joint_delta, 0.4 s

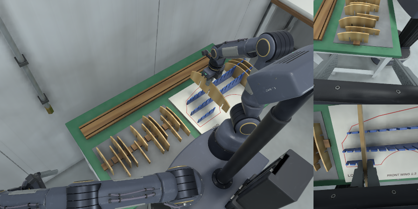R joints -42 15 -68 121 -5 45 -14, 333 -332 211, 0 1 -100, -12 -99 -1, 6. L joints 55 49 8 48 10 109 -142, 395 510 211, -9 -76 -64, -99 11 0, 110. Torso joints 506. Base. Camera -22 465 1191, 37 -42 -83, -69 -72 5

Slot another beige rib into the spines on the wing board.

R725511548406546527297495 B500500500
